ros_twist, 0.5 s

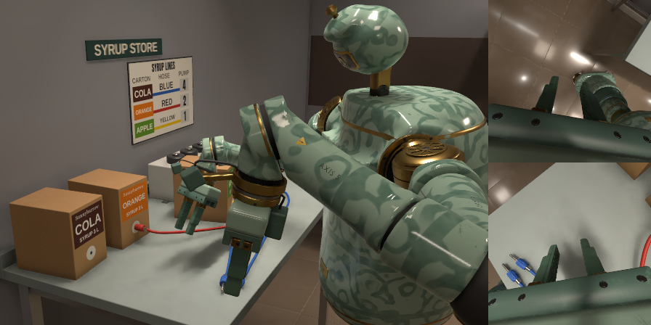R 460 -209 968, 38 30 -87, 61 -79 0, 35. L 366 338 1133, 19 -6 -98, -26 -97 1, 35. Base. Camera 406 908 1460, -8 -96 -28, -100 8 1

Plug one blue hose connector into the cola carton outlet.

right_twist: {linear: {x: -0.123, y: 0.127, z: -0.005}, angular: {x: 0.01, y: 0.00, z: 1.09}}
right_gripper: {position: 0.035}
left_twist: {linear: {x: 0.000, y: 0.000, z: 0.000}, angular: {x: 0.00, y: 0.00, z: 0.00}}
left_gripper: {position: 0.035}
cmd_vel: {linear: {x: 0.000, y: 0.000}, angular: {z: 0.000}}
